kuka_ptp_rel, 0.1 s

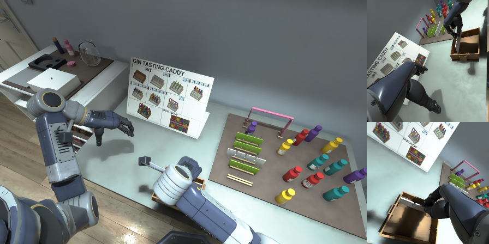R joints -30 14 -33 104 -25 -105 77, 341 46 109, -5 11 -99, 93 -36 -8, 0, tips 14 45 123, 24 48 125, 6 50 123, -10 43 56, -22 42 51. L joints 43 29 -13 97 50 -115 -65, 428 300 183, 0 0 -100, -50 87 0, 96, tips 15 12 123, 21 -106 124, 4 -106 125, -13 -107 122, -28 -104 102. Torso joints 635. Base. Camera 108 11 710, 63 8 -78, 12 -99 0

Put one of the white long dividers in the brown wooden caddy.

R: PTP_REL {A1 0.23, A2 -0.55, A3 0.09, A4 0.21, A5 0.05, A6 0.61, A7 0.03}
